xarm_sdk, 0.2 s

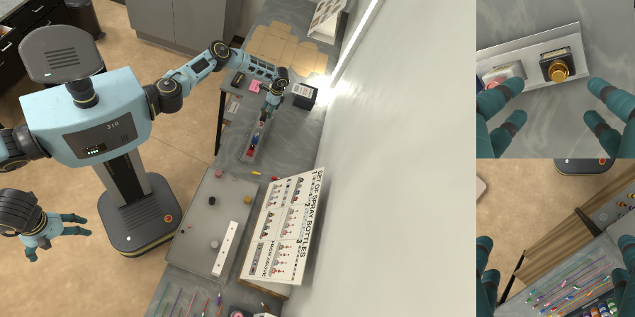R 357 -201 399, 0 0 -100, 0 100 0, 112, tips 19 -66 131, 19 66 131, -19 66 131, -19 -66 131. L 77 749 116, 0 0 -100, -41 91 0, 57, tips 18 37 131, 19 -36 131, -19 -37 131, -19 37 131. Base. Camera 711 15 1198, -37 35 -86, 51 85 13
right.set_servo_cartesian([357.3, -201.2, 398.9, -180.0, -0.1, -179.9])
right.set_gripper_position(850)
right.move_thumb(18.6, -65.8, 131.2)
right.move_index(18.6, 65.7, 131.2)
right.move_middle(-18.6, 65.7, 131.2)
right.move_ring(-18.6, -65.7, 131.2)
left.set_servo_cartesian([77.2, 749.3, 116.5, 180.0, 0.0, -155.8])
left.set_gripper_position(436)
left.move_thumb(18.4, 37.1, 131.2)
left.move_index(18.6, -36.5, 130.8)
left.move_middle(-18.6, -36.8, 130.9)
left.move_ring(-18.6, 36.9, 131.0)
base.move(0.0, 0.0, 0.0)

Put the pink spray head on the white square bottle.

right.set_servo_cartesian([357.1, -201.3, 399.0, -180.0, 0.0, -179.9])
left.set_servo_cartesian([96.8, 723.8, 130.0, 180.0, -0.1, -171.3])
left.set_gripper_position(460)
left.move_thumb(18.4, 38.2, 131.2)
left.move_index(18.6, -38.4, 130.8)
left.move_middle(-18.6, -38.9, 130.8)
left.move_ring(-18.6, 38.9, 130.9)
